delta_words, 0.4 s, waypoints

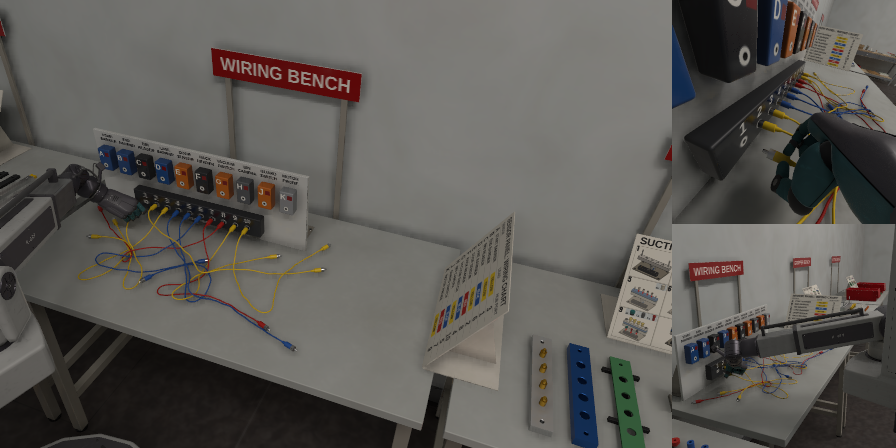R -603 997 1386, 13 89 44, 96 0 -29, 0, tips 17 36 104, 19 59 104, 7 33 70, -8 29 65, -17 31 56. Base. Camera 1047, 4 58 81, 100 -6 0

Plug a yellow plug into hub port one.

R right 2 away 5 tipaway 0t501511494i502491494m500500500r500500500l500500501 B500500500
